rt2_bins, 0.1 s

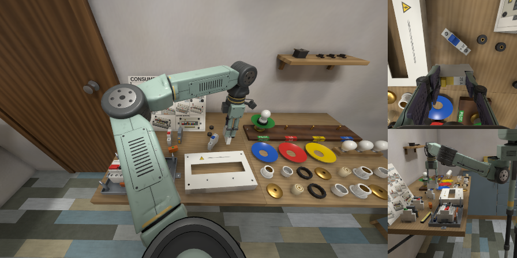R 680 -159 121, 1 0 -100, 100 6 1, 44. Base. Head 0 42. Camera 240 0 517, 74 0 -67, 0 -100 0

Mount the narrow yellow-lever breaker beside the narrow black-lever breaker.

0 126 131 141 128 128 128 181 128 128 128 128 128
